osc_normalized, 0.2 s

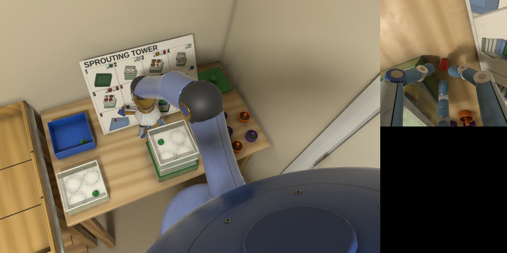R 491 79 53, -8 -5 -100, 58 -81 0, 26, tips 0 -27 146, 16 9 145, -16 9 145. Base. Camera -35 242 1047, 42 -27 -86, -41 -91 9

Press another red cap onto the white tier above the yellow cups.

[0.000, 0.000, -0.004, 0.000, 0.000, 0.000, 0.77, 0.000, 0.029, -0.016, -0.037, -0.021, -0.016, 0.035, -0.020, -0.016, 0.000, 0.000, 0.000]
